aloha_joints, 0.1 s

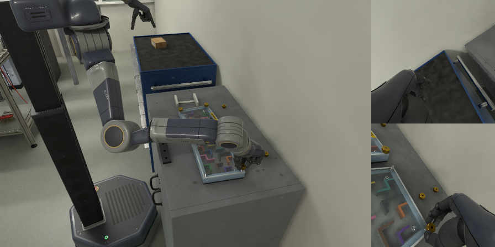R joints 85 50 -52 63 67 -75 -55, 430 -571 60, 0 0 -100, 97 23 0, 12, tips 16 33 124, 24 58 125, 6 61 124, -10 43 56, -22 42 51. L joints 87 93 -65 122 87 -77 30, 402 290 302, 0 0 -100, -99 12 0, 71, tips 15 12 123, 15 -104 124, 6 -44 74, -10 -41 66, -21 -39 60. Torso joints 690. Base. Camera 17 -979 643, 36 72 -60, 90 -44 0
[1.522, 1.619, -1.140, 2.128, 1.527, -1.345, 0.525, 0.74, 0.015, 0.012, 0.123, 0.015, -0.104, 0.124, 0.006, -0.044, 0.074, -0.010, -0.041, 0.066, -0.021, -0.039, 0.060, 1.476, 0.879, -0.902, 1.105, 1.177, -1.315, -0.952, 0.12, 0.016, 0.033, 0.124, 0.024, 0.058, 0.125, 0.006, 0.061, 0.124, -0.010, 0.043, 0.056, -0.022, 0.042, 0.051, 0.690, 0.000, 0.000, 0.000]

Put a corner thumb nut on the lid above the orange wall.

[1.522, 1.619, -1.140, 2.128, 1.527, -1.345, 0.525, 0.74, 0.015, 0.013, 0.123, 0.015, -0.106, 0.124, 0.006, -0.044, 0.075, -0.010, -0.041, 0.066, -0.021, -0.039, 0.060, 1.476, 0.878, -0.902, 1.104, 1.177, -1.314, -0.952, 0.00, 0.016, 0.041, 0.121, 0.023, 0.055, 0.124, 0.006, 0.057, 0.122, -0.010, 0.043, 0.056, -0.021, 0.041, 0.051, 0.690, 0.000, 0.000, 0.000]
